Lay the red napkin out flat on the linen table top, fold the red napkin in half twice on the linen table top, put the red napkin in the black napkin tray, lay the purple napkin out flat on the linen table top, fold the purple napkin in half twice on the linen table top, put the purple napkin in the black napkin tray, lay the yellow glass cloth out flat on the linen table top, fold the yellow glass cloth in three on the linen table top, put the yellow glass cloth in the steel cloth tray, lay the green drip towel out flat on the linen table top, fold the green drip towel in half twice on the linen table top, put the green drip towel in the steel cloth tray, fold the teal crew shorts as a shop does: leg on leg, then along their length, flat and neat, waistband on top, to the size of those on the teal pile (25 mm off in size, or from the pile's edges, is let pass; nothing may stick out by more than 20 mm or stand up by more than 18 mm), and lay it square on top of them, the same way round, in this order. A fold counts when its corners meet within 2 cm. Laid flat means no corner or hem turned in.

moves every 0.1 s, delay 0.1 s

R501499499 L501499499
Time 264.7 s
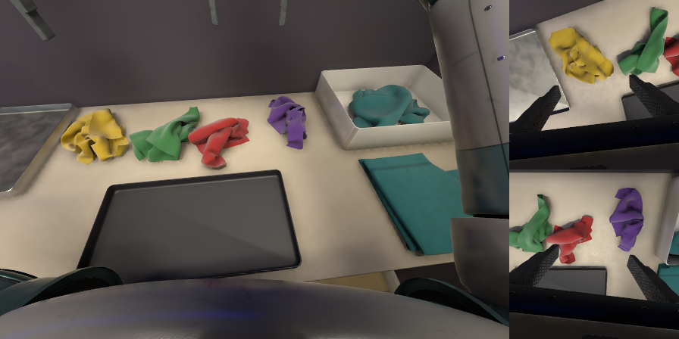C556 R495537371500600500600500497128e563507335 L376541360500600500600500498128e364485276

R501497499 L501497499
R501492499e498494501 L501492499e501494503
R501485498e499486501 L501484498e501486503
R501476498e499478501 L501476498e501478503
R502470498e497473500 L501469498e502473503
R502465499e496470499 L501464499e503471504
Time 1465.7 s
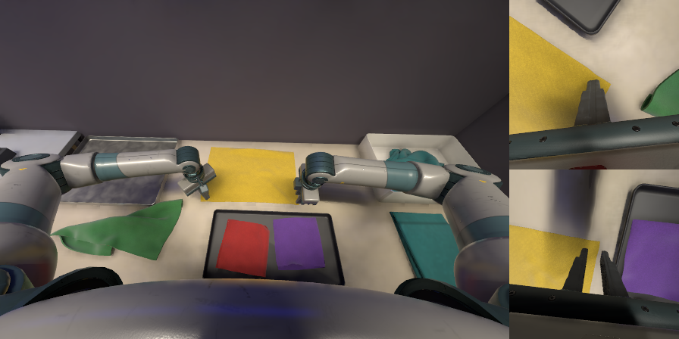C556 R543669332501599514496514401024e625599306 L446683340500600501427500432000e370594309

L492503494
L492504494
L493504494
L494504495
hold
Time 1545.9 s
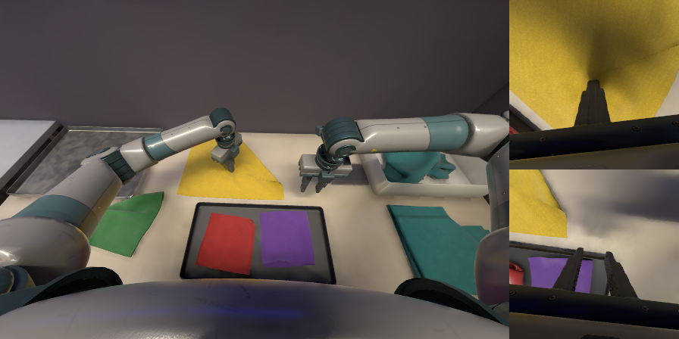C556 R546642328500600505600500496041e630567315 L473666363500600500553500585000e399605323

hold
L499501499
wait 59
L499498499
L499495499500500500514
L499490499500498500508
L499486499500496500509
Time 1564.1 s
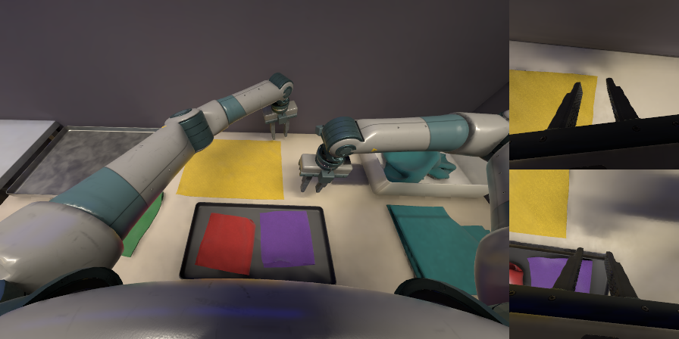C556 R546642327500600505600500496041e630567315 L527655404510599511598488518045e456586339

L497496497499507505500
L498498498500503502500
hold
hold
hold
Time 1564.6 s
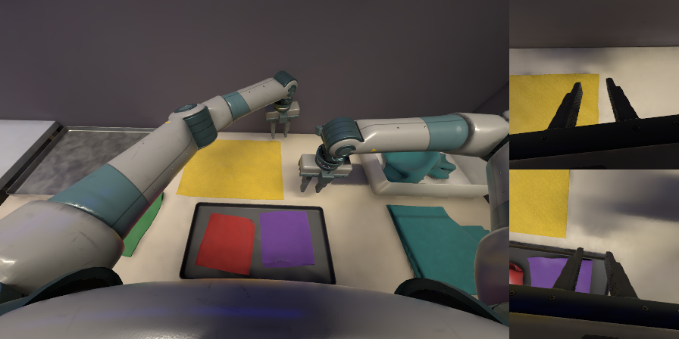C556 R546642327500600505600500496041e630567315 L526654404505599510599494510045e459582340

R491504501500500500505 L498499498499501501504
R483509503499500500500 L498500498499503501503
R470517506498500500500 L497500499498505502500
R461522509497500500505e464516525 L496501499497506503500
R455526510 L496502499497507504500
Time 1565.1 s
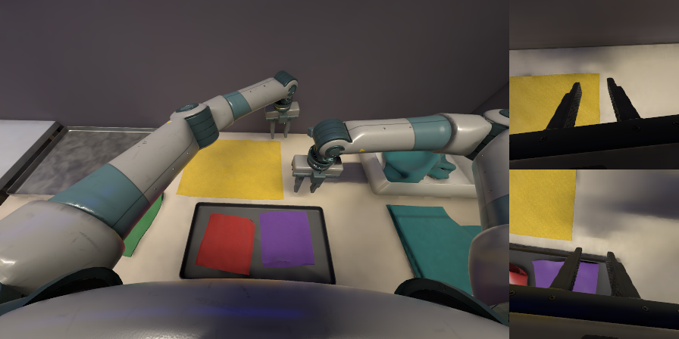C556 R540646329500600504600500496051e625569318 L526655404504600508600495507048e460582340

R454527510498500501500 L496502499497508505504
R460523508498500501500 L497502498497507504500
R468518506 L497500498498505503500
R480510504 L497499498499503502500
R489505502500500501505
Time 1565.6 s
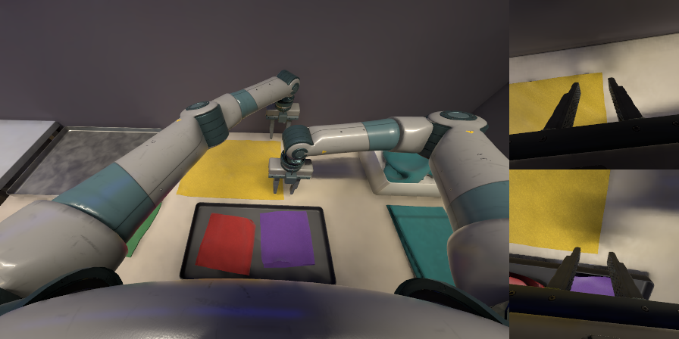C556 R524656333499600500600501496051e608578328 L525656403499600504600501497052e468580338

R496501500
R499500499500500500497 L499499498
hold
hold
hold
hold
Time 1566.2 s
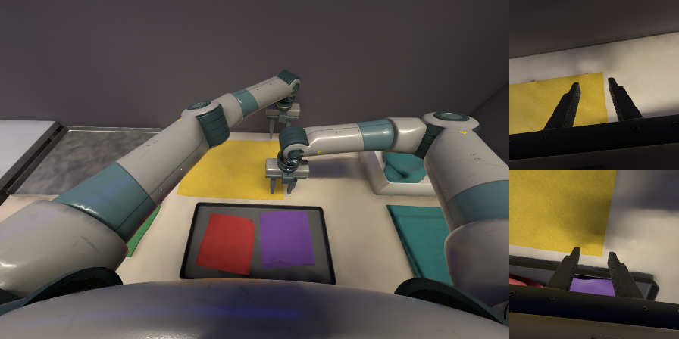C556 R523657333499600500600501496053e607579328 L525656404498600504600502497052e468579338

hold
hold
L498498498
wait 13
R498515498500500500503 L499516498500500500503
R498530498 L499531499
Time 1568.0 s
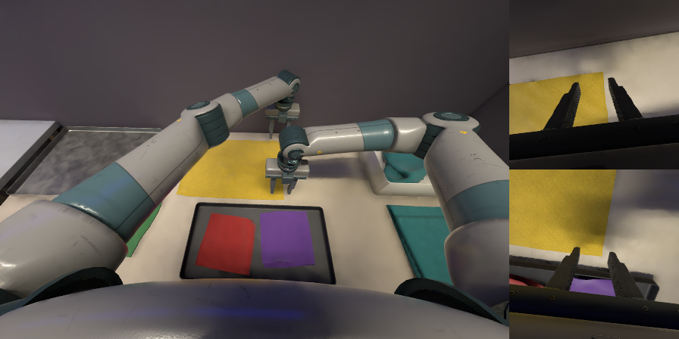C556 R523657333499600500600501496053e607578328 L525656404498600504600502497052e468579339

R498535498500500500496 L499535498500500500496
R499527499 L499526498
hold
R499506499 L498505498
R499505499
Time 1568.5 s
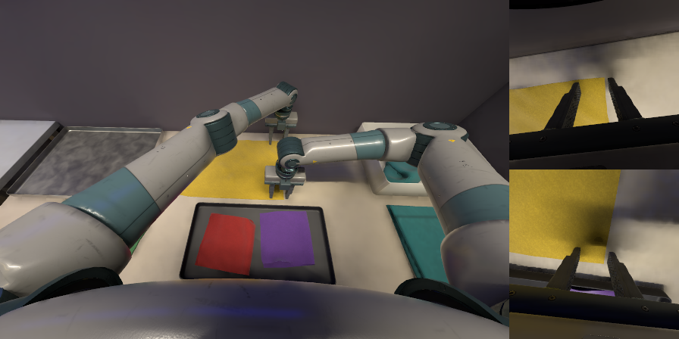C556 R522667333499600500600501496051e606585326 L525666404498600504600502497051e473583336

hold
hold
L499502498
hold
hold
R499504499500500499495 L498502498500500499494
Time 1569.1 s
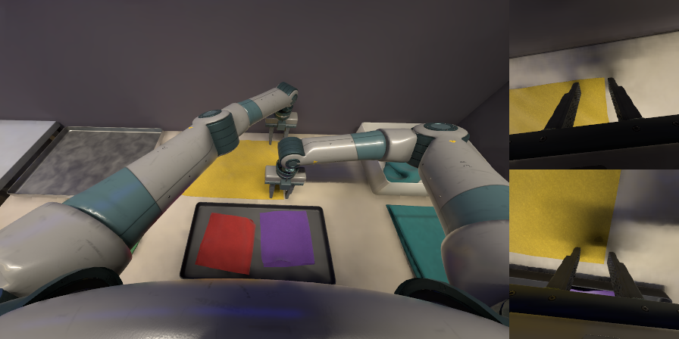C556 R522667334498600500600502496051e607585327 L525667404498600504600502497051e474583336

R498504499500500499489 L497502498500500499489
R497504499 L496502498
R497504499500500499493 L496502499500500499492
R496504499 L495502499
R496504499500500499496 L495502499500500499496
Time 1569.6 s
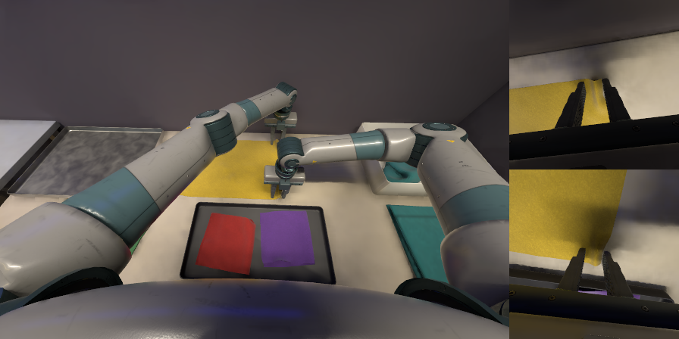C556 R522667334498600500600502497033e606585327 L524666404498600504600502497032e473584336

R495504499 L494502499
R495504498500500499494 L494502499500500499495
R495504498 L493502498
R495504498500500499496 L493502498500500500494
R495504499 L493502499
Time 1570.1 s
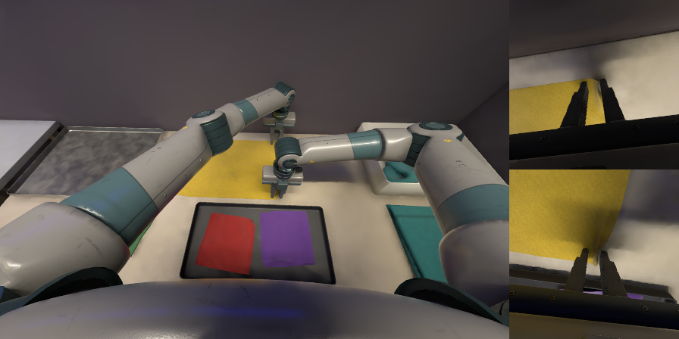C556 R520666334498600500600502497019e605585327 L523666404499600504600501497017e470584337

R495505499500500499494 L494502499500500500496
R495504499 L494502499
R496504499500500499497 L494502499500500500496
R495504499 L493502499
R496505499500500499495 L493502499
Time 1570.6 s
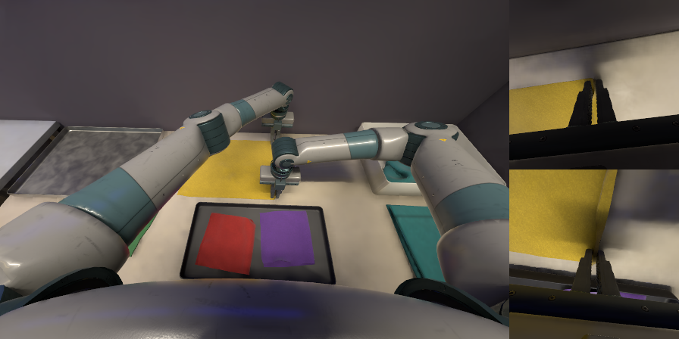C556 R518666334498600500600502497009e603585328 L521666404499600504600502496008e468585337

R495505499 L493502499
R494504499 L492502499
hold
R496505499
hold
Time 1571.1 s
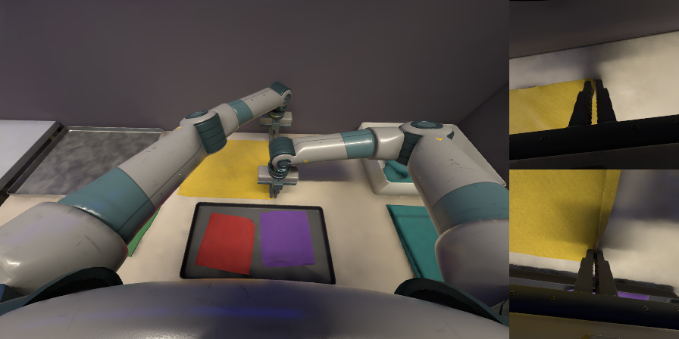C556 R517666334499600501600501497005e601586329 L519666404499600504600502496008e465585338

hold
R499504499
hold
hold
hold
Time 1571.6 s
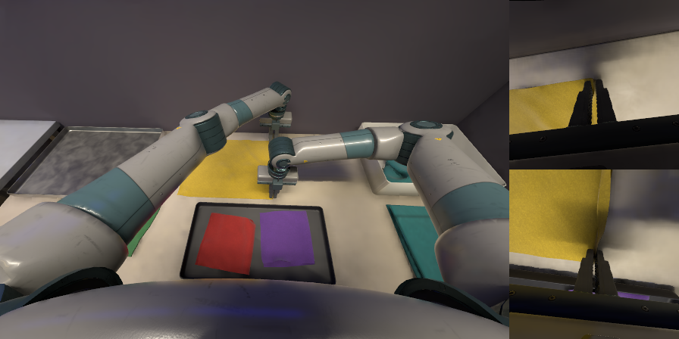C556 R517666334499600500600501497005e600586329 L519666404498600504600502496008e465585338

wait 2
L497501498
R498500499 L496497498
R497494498 L496491498500499499500
R494484499500501499500 L494481499500500498495
R491473499500501497500 L491471499500500497500
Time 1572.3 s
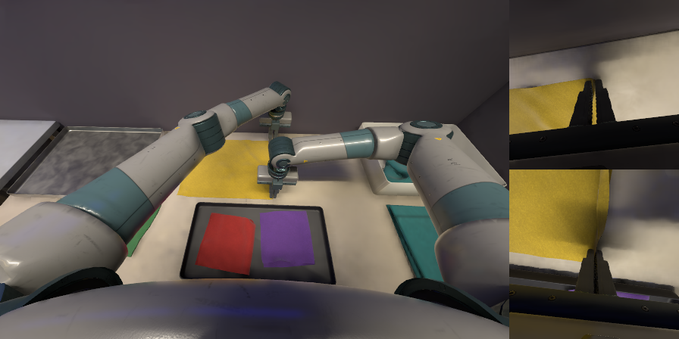C556 R516666333499600500600501497003e600585329 L519666404498600504600502497007e463586338

R484464499500500496500 L485463498500500496500e467488510
R478460500500500494500 L478461499499500494500
R471461500499500491500 L470462499499500492500
R467464500499500490500 L467465500499501489500
R469472499499500490500 L468472500499501490500
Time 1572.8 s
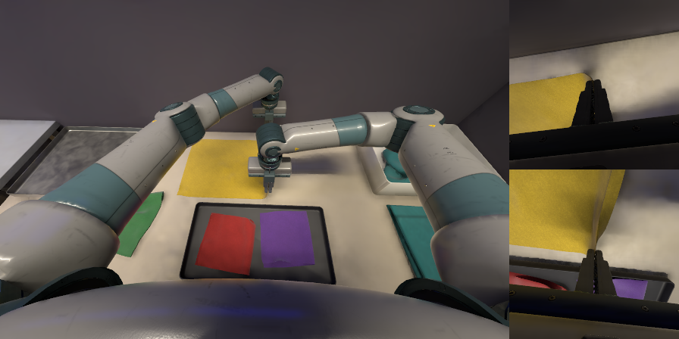C556 R510653333505600500600495496003e590578335 L513652404505600504600495497003e448582342

R474480499500500492500 L473480499499500492500
R484489499500500495500 L484488499499500495500
L493494499
hold
hold
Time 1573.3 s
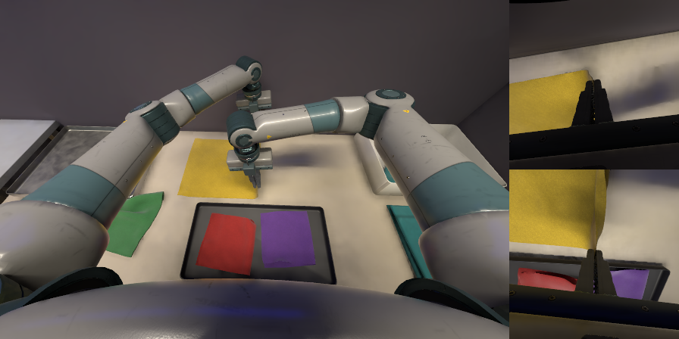C556 R501645333515599499599485496003e575572340 L504644404516599503599485496003e433582342

R500499499
hold
hold
hold
L501500499
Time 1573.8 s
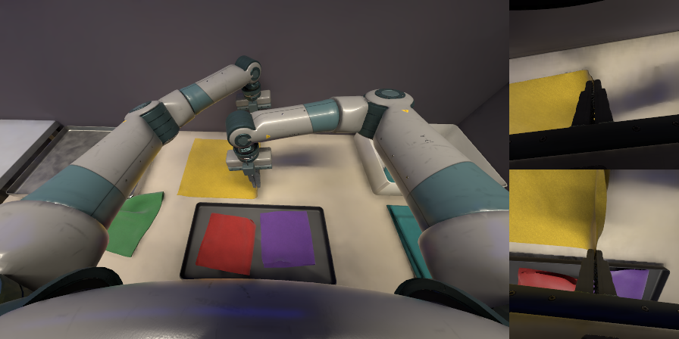C556 R501645333515599499599485496003e575572340 L503645404516599503599485496003e433582342

hold
hold
hold
B500501500
B500510500
B500524500
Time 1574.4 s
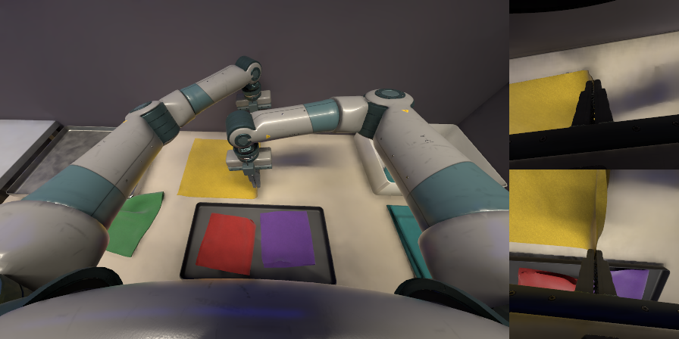C556 R501645333515599499599485496003e574572340 L503645404515599503599485496003e433582342

B500534500
B500535501
B500525501
hold
hold
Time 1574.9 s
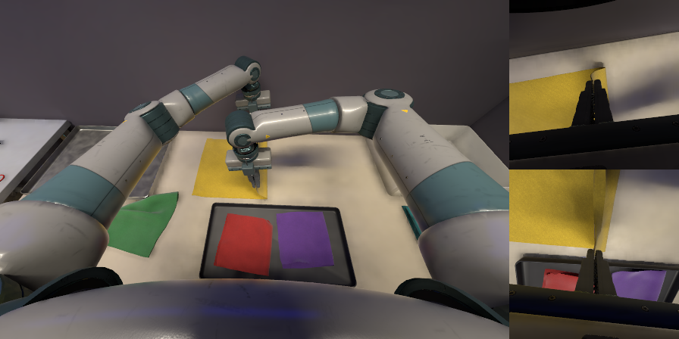C556 R502645333516599499599484496003e577572340 L504645404516599503599484496003e436582341

hold
hold
hold
hold
hold
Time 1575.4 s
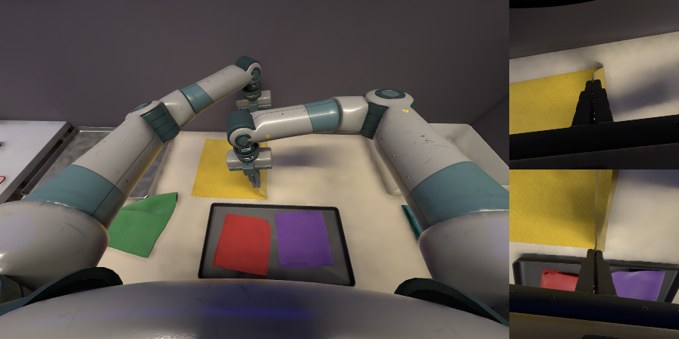C556 R500645333515599499599485496003e574572340 L503645404515599503599485496003e432582342

hold
hold
hold
hold
hold
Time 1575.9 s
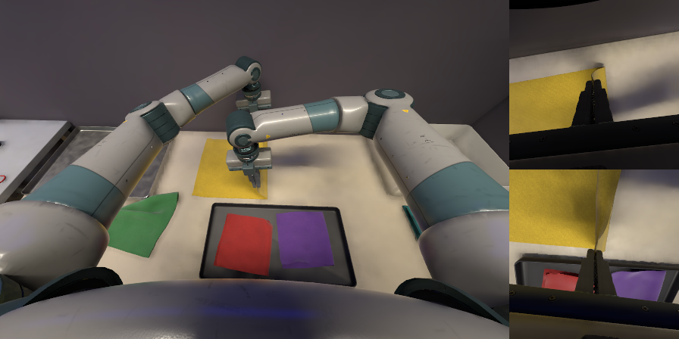C556 R501645333515599499599485496003e574572340 L503645404515599503599485496003e433582342

hold
R497501499500500496500 L497500499500500496500
R493503500500500492500 L493502499500500492500
R487506500499500486500e454491506 L486507500499501486500
R482510500499500482500e438483506 L480510501499501482500
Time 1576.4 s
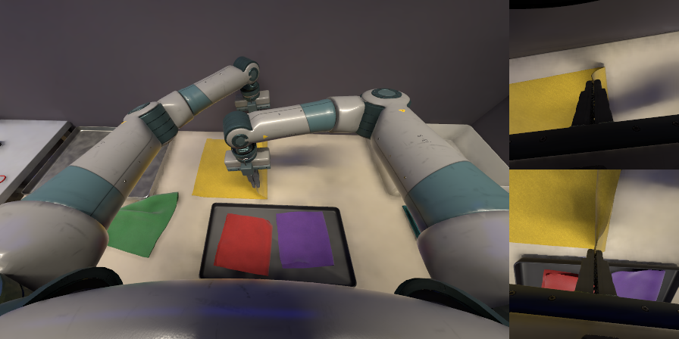C556 R500646334518598499598482496003e571572341 L503645404518598503598482496003e430583341

R477514500500500481500e428478504 L476515502499501481500
R475518501500500482500e427486498 L474519502500501482500
R475522501500500485500 L474523501500501484500
R476524501500500487500 L476525500500500486500
R481523499500500490500 L480524500500500489500
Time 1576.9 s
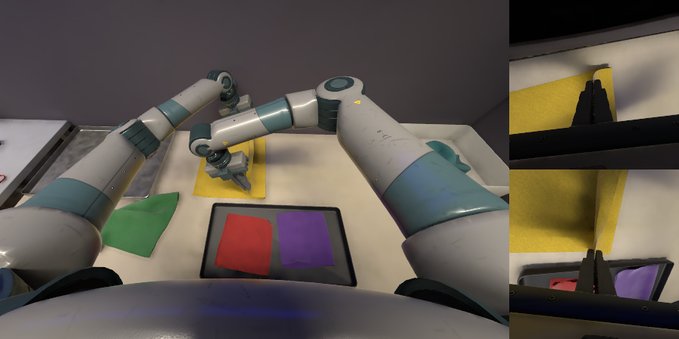C556 R492652334542591498591458496003e545567341 L494652405542591501591458495003e417593335

R485519499501500493500 L485519500500500492500
R492511499 L491511500
hold
R500501499
hold
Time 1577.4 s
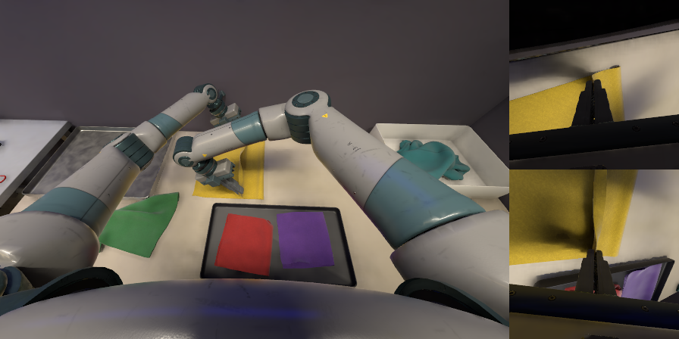C556 R486660334551586498586448496003e531572337 L488660405552585501585448495003e412600330

hold
hold
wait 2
R502499499
hold
hold
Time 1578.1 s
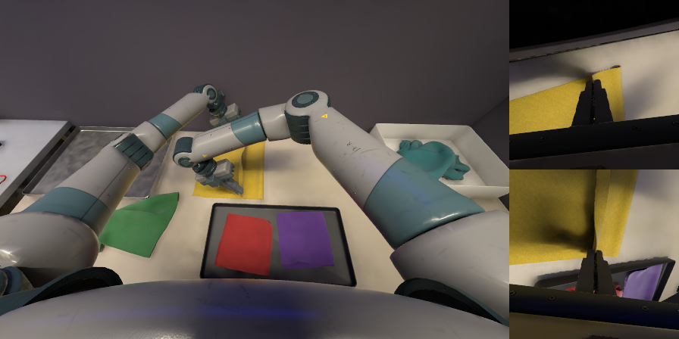C556 R486660334551586498586449496003e531573337 L488660406552586501585448495003e411600330

hold
R499502499500500499500 L499502499500500499500
R497505499500500498500 L498505499500500498500
R496508499499500497500 L496508500500500497500
R496509499500500497500 L496508500
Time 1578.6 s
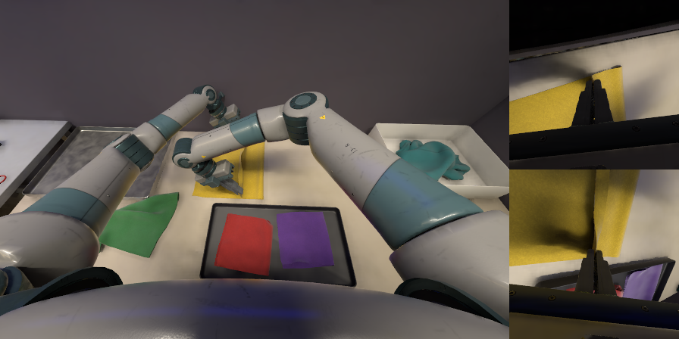C556 R485661334552585498585448496003e530573337 L487661406553585500585447495003e411600330

L497505500
L499502499
R501500499
hold
hold
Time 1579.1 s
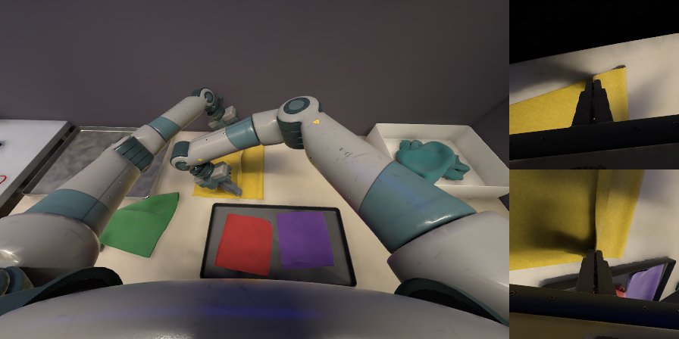C556 R484663334554584498584446496003e527575335 L486663406554584501584446495003e411601329

R502498499500500502512 L502498499500500502514
R502496499500500505521 L502496499501500504521
R500496499500500510500 L501496498501500510500
R496497499501500515500 L497497498501499515523
R490499500501500519500 L491498499501499519500
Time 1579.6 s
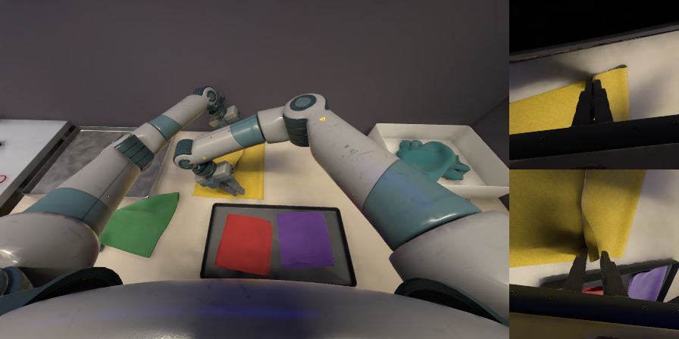C556 R484663334548587498587452496024e530574337 L486663406549587501587451495017e412600330

R485500500501500521503 L485499499501499521500
R480500500501500521500 L480500500501499521500
R477500499501500521500 L477500500501499521500
R476499499501500520500 L475499500501499520500
R478498499500500518500 L476497500501500518504
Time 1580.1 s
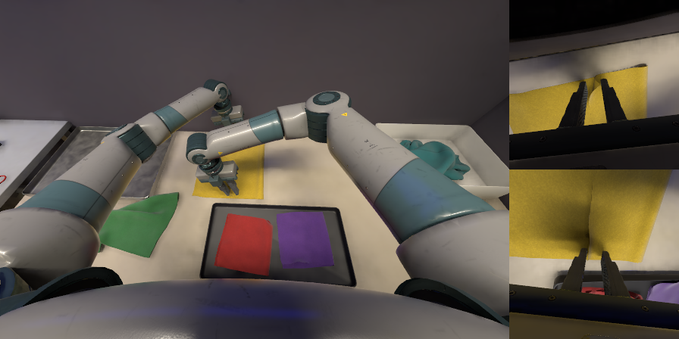C556 R476663334522598500598478496027e543574340 L479663406522598503598478496026e414594334

R484492500500500513500 L483492500500500513500
R492486500500500509504 L491485499500500509500
R497480499500500506500 L497480499500500506500
R499478499500500504500 L500477499500500504500e504485507
R500480499500500503500 L501480499500500503500
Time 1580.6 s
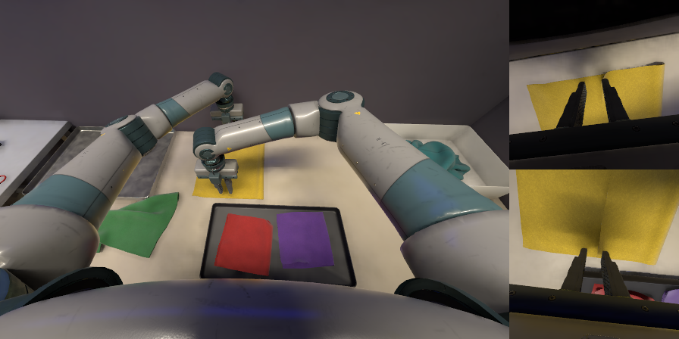C556 R471658334506600500600494496027e550574340 L473658406506600503600494496030e416589336

R500484499500500502504 L501483499500500502503
R501490499500500501504
R501495499500500500497 L501494499500500501495
hold
hold
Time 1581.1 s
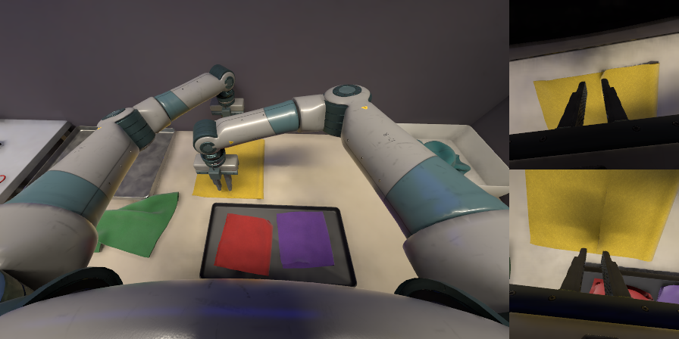C556 R471653335504600500600496496028e552571341 L473653406504600503600496496028e416585338

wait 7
L505501499
L510505499500500501504
L515512498499500502500
L516517498499500503497
L512519499499500503500
